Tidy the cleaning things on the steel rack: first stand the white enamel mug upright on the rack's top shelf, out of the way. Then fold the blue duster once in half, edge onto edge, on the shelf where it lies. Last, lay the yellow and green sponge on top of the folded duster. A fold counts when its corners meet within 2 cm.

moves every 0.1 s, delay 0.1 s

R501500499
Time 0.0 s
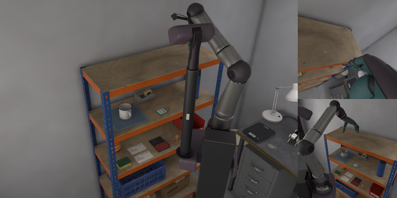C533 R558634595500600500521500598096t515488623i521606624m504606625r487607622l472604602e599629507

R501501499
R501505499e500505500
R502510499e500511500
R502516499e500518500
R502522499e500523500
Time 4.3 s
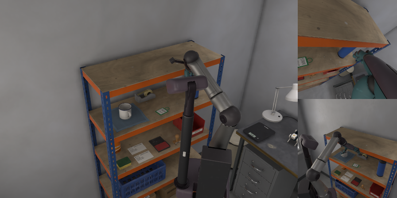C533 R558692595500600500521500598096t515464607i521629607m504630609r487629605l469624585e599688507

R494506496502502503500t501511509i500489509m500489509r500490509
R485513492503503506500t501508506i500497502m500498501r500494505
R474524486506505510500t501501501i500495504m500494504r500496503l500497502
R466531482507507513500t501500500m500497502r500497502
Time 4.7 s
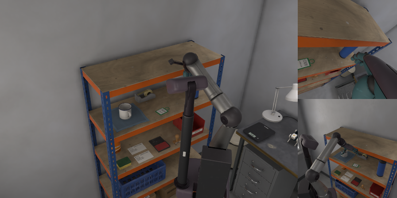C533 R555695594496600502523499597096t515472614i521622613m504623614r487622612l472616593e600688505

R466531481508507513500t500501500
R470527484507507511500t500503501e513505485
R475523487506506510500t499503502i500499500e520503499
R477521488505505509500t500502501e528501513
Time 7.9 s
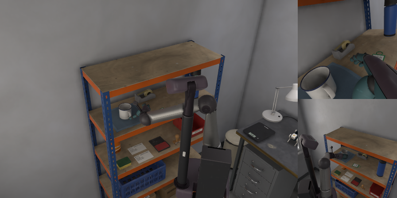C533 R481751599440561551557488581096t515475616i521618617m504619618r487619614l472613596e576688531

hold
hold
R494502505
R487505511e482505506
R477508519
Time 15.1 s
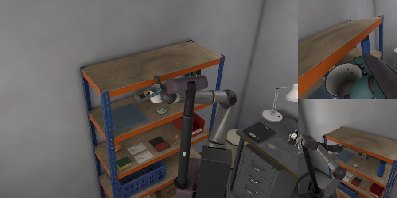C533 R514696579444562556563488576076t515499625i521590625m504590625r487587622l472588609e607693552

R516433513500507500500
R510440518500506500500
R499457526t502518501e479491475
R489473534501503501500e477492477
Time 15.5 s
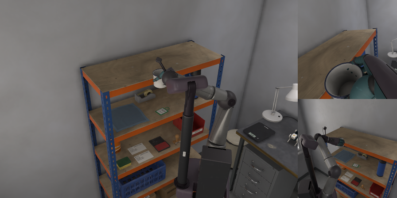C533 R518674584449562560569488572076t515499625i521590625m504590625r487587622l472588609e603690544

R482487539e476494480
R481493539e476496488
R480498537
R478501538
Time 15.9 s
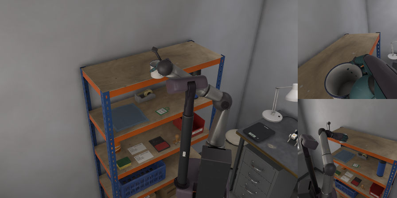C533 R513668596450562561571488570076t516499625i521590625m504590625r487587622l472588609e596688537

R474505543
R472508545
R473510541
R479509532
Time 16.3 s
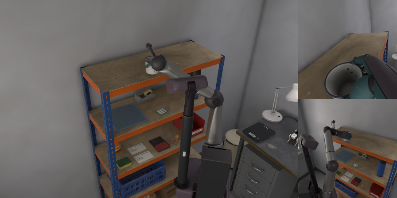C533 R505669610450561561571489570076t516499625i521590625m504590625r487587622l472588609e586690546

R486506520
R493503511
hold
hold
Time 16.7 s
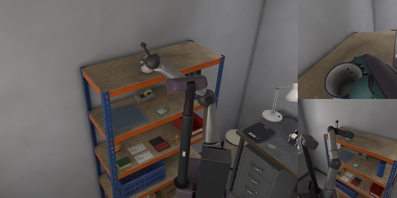C533 R499671618450561561571488570076t516499625i521590625m504590625r487587622l472588609e579693553

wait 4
R502499498
hold
Rt500518501
hold
hold
R502500498
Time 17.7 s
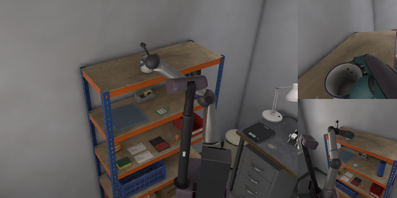C533 R498671619450561561571488570076t515499625i521590625m504590625r487587622l472588609e579693553

R502502498
R502504498
R501505498
R501506498
R501506499
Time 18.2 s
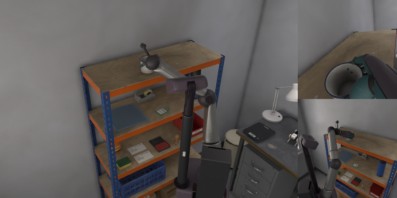C533 R499673619450561561571488570076t515499625i521590625m504590625r487587622l472588609e580693553

R502506499
R501499499
hold
hold
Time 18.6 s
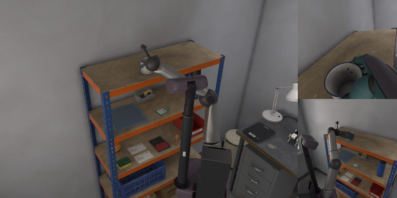C533 R499674619450561561571488570076t517499625i521590625m504590625r487587622l472588609e581693552

hold
hold
Rt498517501r501497500
Rt499514501i500493501r501498500
Rt500505500i500497500m500499500r500499500
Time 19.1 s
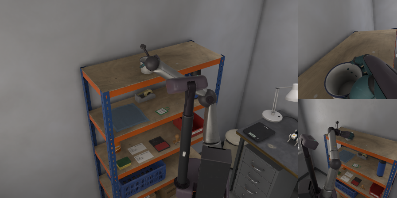C533 R498674619450561561571488570076t515499625i521590625m504590625r488587622l472588609e581693552

Rt501499500i500501500m500501500r500501500l500501500
Rt501497500i500503500m500503500r500503500l500502500
Rt500496500i500505500m500505500r500505500l500504499
Rt500487497i500519497m500518499r500521499l500517492
Rt499483494i500523494m500519497r500522497l501515492
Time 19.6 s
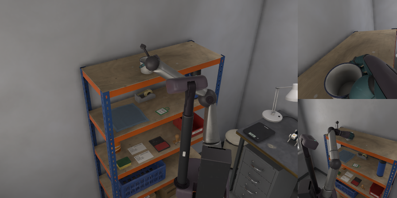C533 R498674619450561561571488570083t516495625i521593625m504593626r488590622l472591609e581693552

Rt499488495
Rt499496498i500504498l500505497
Rt500501500i500497500l499505497
R502499498i500496502r500501500
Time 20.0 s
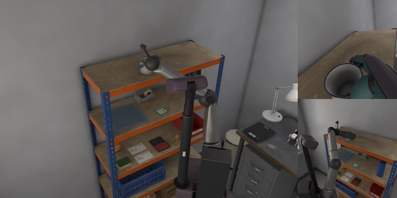C533 R498674619450561561571488570096t515482620i521614620m504611623r488611619l472607601e581693552

R507498492
R513496484
R523494472i500499500l500502499
R530492463
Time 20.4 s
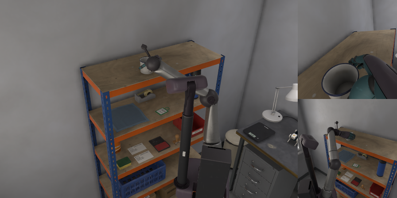C533 R501673616450561561571488570096t515483620i521611622m504612623r488612619l472608600e583692551

R528494464l500501499
R521497470
R514499477
R512500481e509495467
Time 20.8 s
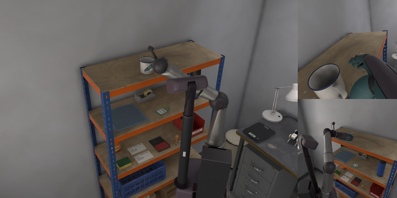C533 R509671606450561562571488570096t515483620i521611622m504612623r488612619l472609599e592688538

R511500481e509497474
R511501481e511499489
R512504476500499499500e518502512
R515507467
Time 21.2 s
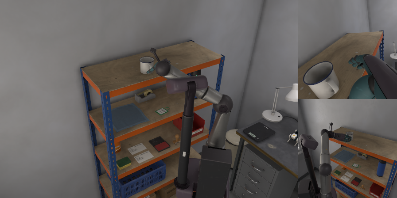C533 R512671599450561561571488570096t515483620i521611622m504612623r488612619l472609599e595687529

R517509459501497499500
R514516458502493498500
R509525462503487495500
R502531472504482493500
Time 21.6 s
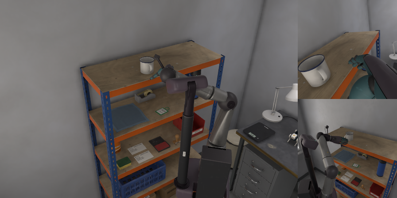C533 R517676587448561560567486573096t515483620i521611622m504612623r488612619l472609599e604689539

R497534480505479492500
R494535486505478492500
R492535488505478492500
R491535490505478492500
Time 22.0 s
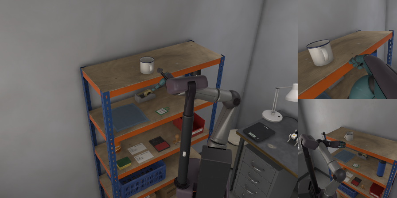C533 R515687581441563551547476585096t515483620i521611622m504612623r488612619l472609599e612694552

R491535490505478492500
R491534491505478492500
R491533490505478492500
R490532491505478492500
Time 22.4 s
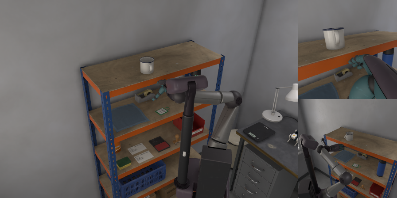C533 R512699577436566539522467592096t515483620i521611622m504612623r488612619l472609599e618701562

R490531491505478491500
R490529492504478491500e507524528
R490527493504479492500e506525528
R489525494504478492500e504526528
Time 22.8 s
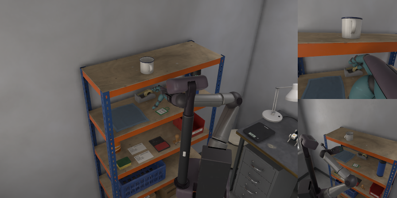C533 R508709574434571527496461592096t515483620i521611622m504612623r488612619l472609599e622708571

R488524495504478492500e503525526
R488523495504478492500e501525525
R488523495504478492500e499526525
R488522494504478492500e497526524
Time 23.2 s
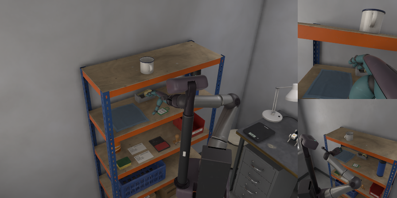C533 R504718573436576514469459586096t515483620i521611622m504612623r488612619l472609599e623716580

R488522495504478492500e495527524
R487522495504478492500e493526523
R487523495504478492500e491526522
R487522494504479492500e488525521
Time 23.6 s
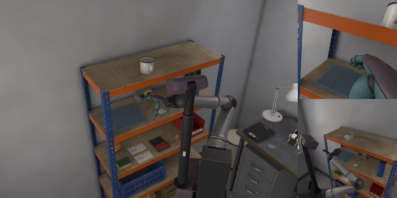C533 R499726571442581502445459573096t515483620i521611622m504612623r488612619l472609599e621725588

R487522494503479492500
R487522494503479491500
R488521494503479492500
R490518495503483493500
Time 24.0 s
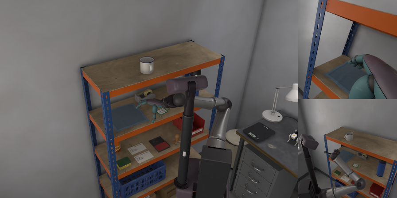C533 R495733569451587492426463556096t515483620i521611622m504612623r488612619l472609599e617733594

R493513496503487496500
hold
R499503498501496499500
hold
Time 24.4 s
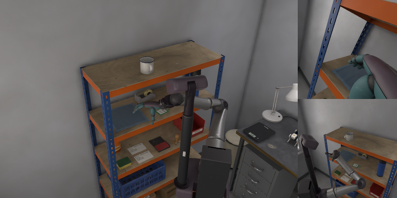C533 R493738568457589488417465543096t515483620i521611622m504612623r488612619l472609599e613738598

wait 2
R501499498
Rt500501500m500494501r500499500
Rt500502501i498498501m499473498r500482502l500493504
Rt500504503i496496502m500446481r500448492l503465509
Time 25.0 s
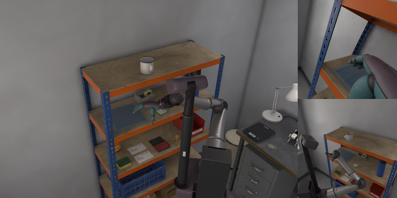C533 R493738568457589488416466542096t515483620i521611622m504611623r488612619l472609599e613738598

Rt500505503i495495502m502441460r502432463l506436491
Rt500504502m503461456r503449447l507438463
Rm502484470r502478456l505465454
Rl502492471
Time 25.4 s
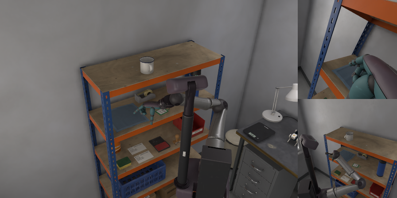C533 R493738568457589488416466542075t515487623i516606624m506547588r489543588l477547593e613738598

Rm500499496r500500495l500500491
Rr500500498l501500498
hold
Rm500500499l500500498
Rl500500498
hold
Rl500500498
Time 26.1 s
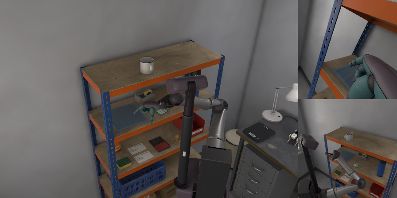C533 R493738568457589488416466542072t515488623i516606624m506544574r490540566l479539561e613738598

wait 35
R495506500501497499500t500503501i500494502
R488513502502493498500t500511502i500482498e487512509
R479522504503488497500t500511501e477519513
R472529505505484496500t500512500i500488493e470525516
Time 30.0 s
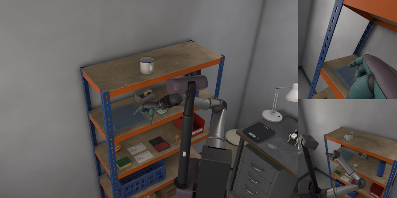C533 R491740568458590487415466540065t515491624i516598625m506544574r490540566l478539559e611739599

R467534505506481495500t499509497i500488484
R464536506506480494500t500510491i501489486
R461536507505481493500t501513483i501490490e457523511
R459534509504483491500t501510485i501491498e450518507
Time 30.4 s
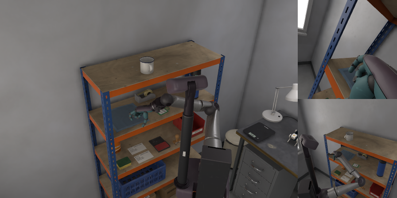C533 R481750570466593485407470520040t515506622i516578610m506544574r490540566l478539559e600747604

R457530509504487488500t500511490i500495500e445510502
R456526509503490486500t500510496i500495500
R457522509503493485500t501510499i501495500
R458518510502494485500t500500499i500498499
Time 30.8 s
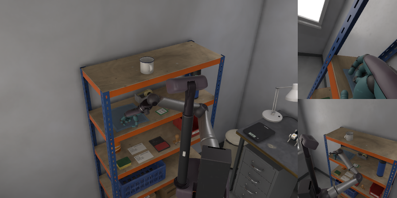C533 R467761573481597484402481503022t516520607i517570608m506544574r490540566l478539559e583752605

R460516510502495485500t500500499i501495498m500500498r500500498l501501499e442494484
R463514509502496486500t500499500i500499500m500499500r500501500l501500500e444497482
R471511506502497489500t501503500m500500501
R481507503501499493500t501504500i500500501m500500501r500500501l500500501
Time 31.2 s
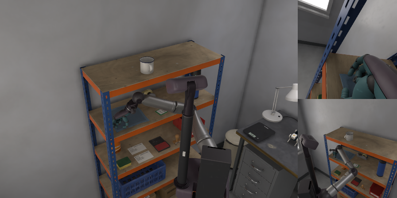C533 R454767577499599485400499496017t516523606i518566607m506544573r490540565l479539559e564749600

R491503501501499496500t500501500i500499500
Rt500504499i501495498m500500498r500500499l500500499
Rt500501500i500498500m500501500r500499500l500500499
Rt500504499i500496499m500500499r500500498l500500498
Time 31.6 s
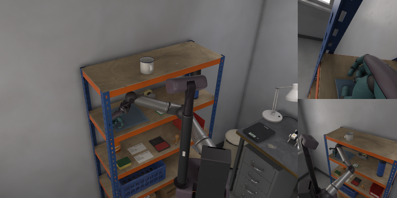C533 R449769578506599487400506494014t517526606i518565607m506543574r490540566l479539560e556748597

Rt500501501i499503501m500500501r500500501l500500501
hold
hold
Rt500499500i500501500
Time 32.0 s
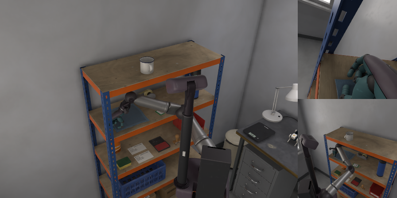C533 R449769578506599487400506494011t517529606i517565608m506544574r490540566l478539559e556748597

R500500499
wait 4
R500501499
R500503498
R499504498
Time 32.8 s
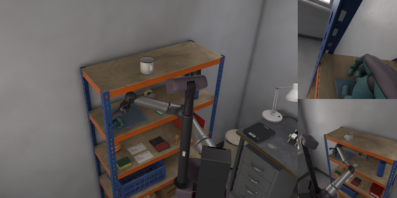C533 R449770578506599487400506494012t517528606i517566608m506544574r490540566l478539560e556749597

R499505498
R500505498
R500505498
R501505499
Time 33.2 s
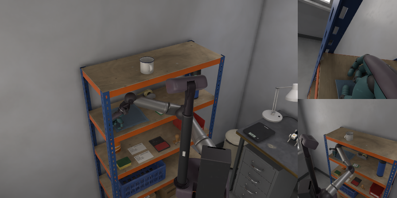C533 R449771578506599487400506494012t517528606i517566608m506544574r490540566l478539560e556749597

R501505499
R501499499
hold
hold
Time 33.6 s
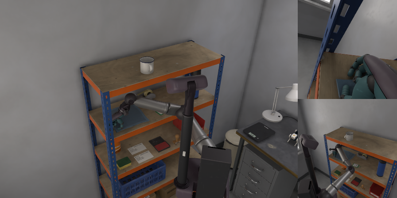C533 R449772578506599487400506494012t517528606i518566607m506544574r490540566l478539560e556749597

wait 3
Rt500504500i500496500
Rt500505500i500495500
hold
Ri500495500
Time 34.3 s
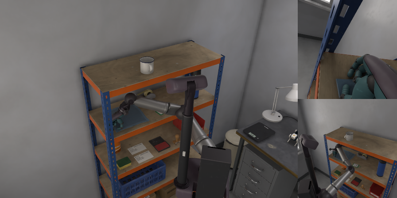C533 R449772578506599487400506494008t517530606i518563608m506544574r490540566l478539560e556749597

Ri500495500
R500501498t500501500
R501502498t500502500i500495500
Rt500503501i500495500
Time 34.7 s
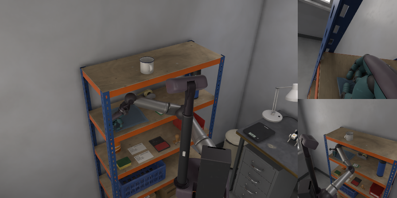C533 R449772578506599487400506494003t517533606i518558608m506543574r490540566l478539560e556749597

R501502498t500503501i500495500
Rt501503501i501495500
Rt500503501i501495499
Rt500498501i501495499
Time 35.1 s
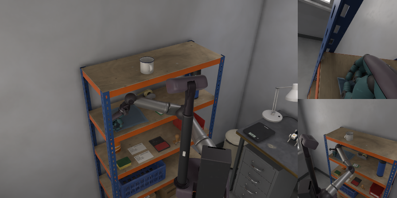C533 R449772578506599487400505494000t517536606i519554609m506543574r490540566l478539560e556749597

Ri500495498
Rt501502499i501497498r500500499l501500499
Rt501505498i501495496m500500498r500500497l501500497
R502501499t501507498i501494496m500500497
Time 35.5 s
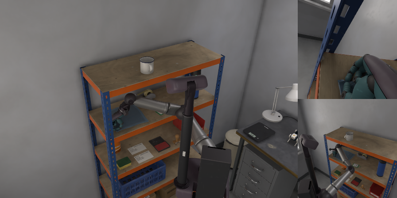C533 R448772578506599487400506494000t517535606i519551608m506543574r490540566l479539560e556749597

R501501499r500500497
Rm500500497r500500497l501500497
Rt501506498m500500497
Rm500500497r500500497
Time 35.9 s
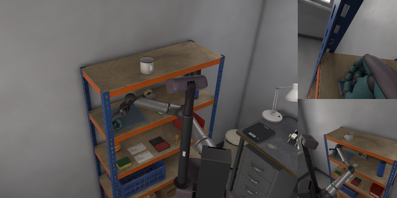C533 R449772578506599487400506494000t517536605i519551608m506544571r490540563l479539557e556749597

Rm500500497r500500497l500500498
Rm500500497l500500498
Rm500500497r500501497l500500498
R502496499500501502500m500500497l500501498
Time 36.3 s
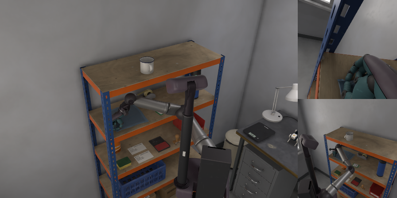C533 R449772578506599487400506494000t517536605i519551608m507544567r490540559l479539554e556749597

R503489500500502507500m500500497
R505480501501502512500m500501498r499501499
R508472502501502517500t501506498i501494496l500501499
R511468503501502520500m500501499r500501499e533505513
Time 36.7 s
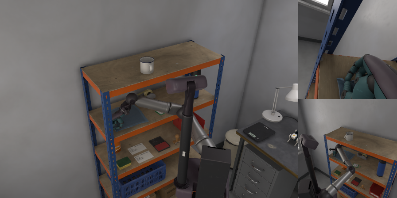C533 R449770578500599487400500496000t517536605i519551608m507544563r490541557l479540552e559749598

R513467504500502521500r500501499l500501499e535508513
R516468506500502522500e537515514
R518469507500501522500r500502499
R523471509500500522500t501506498
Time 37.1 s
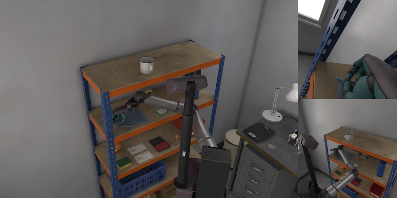C533 R451759580477597487403477498000t517537605i519551608m507545563r490542556l478541551e571751603

R528472512500500522500
R534474515500500521500
R541478518500500519500i501493495e548534508
R545483519500500514500e544533505
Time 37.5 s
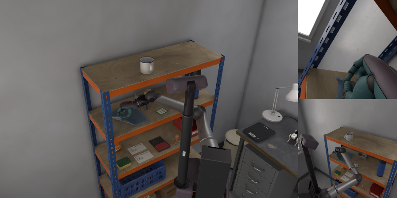C533 R459750584454588487411453499000t517537606i519551608m507545563r490543556l478541551e585757607

R544491519
R538496516
R527499511500500499500
R517500506
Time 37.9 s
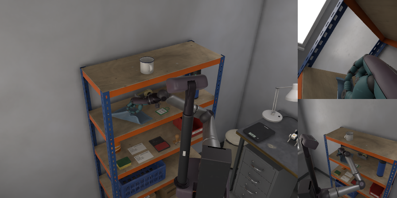C533 R472745591443581487418443499000t517537606i519551608m507545562r490543556l478541551e598766608

R509500502
R504500500
hold
hold
